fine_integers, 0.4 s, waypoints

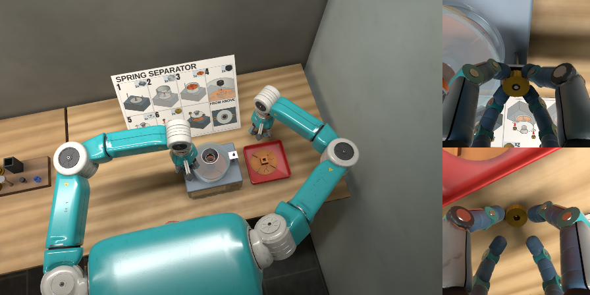R 483 -376 43, 0 1 -100, 95 33 0, 36, tips 0 -25 123, 24 0 123, 0 25 123, -24 0 123. L 360 -79 161, 0 0 -100, -74 67 0, 20, tips 0 16 123, 17 0 122, 0 -17 122, -17 0 123. Base. Camera -77 -110 1246, 39 -8 -92, -21 -98 -1
48261,-37566,4320,-18191,-25536,-27,3604,0,-2484,12321,2438,0,12269,0,2460,12347,-2403,0,12277,36033,-7948,16064,-12714,28716,-1,1984,0,1644,12260,1671,0,12233,0,-1680,12250,-1652,0,12269,0,0,0

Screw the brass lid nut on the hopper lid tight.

48206,-37560,4355,-18193,-25542,-35,3637,0,-2488,12289,2472,0,12280,0,2474,12305,-2436,0,12288,35922,-7956,16125,-7169,30568,-39,516,0,-495,10955,-1289,100,10213,50,1196,10384,1358,100,10221,6,0,0
